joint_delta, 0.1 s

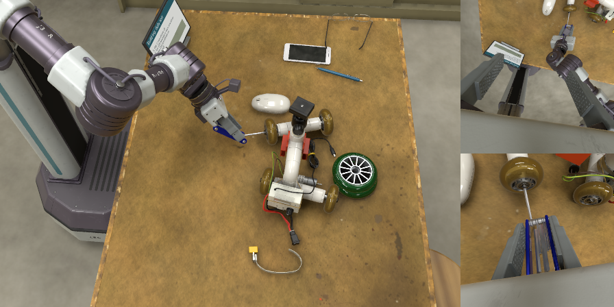R joints 63 35 -101 95 -47 -63 -69, 572 -227 851, 61 -22 -76, 24 -87 44, 36. L joints 146 -15 -140 76 -30 66 -166, 510 -70 1290, 0 0 -100, 0 -100 0, 104. Torso joints 835. Camera 629 -891 1896, -6 50 -86, 100 8 -2

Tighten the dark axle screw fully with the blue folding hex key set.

R515572496515616654450464 L501500500501500500500500
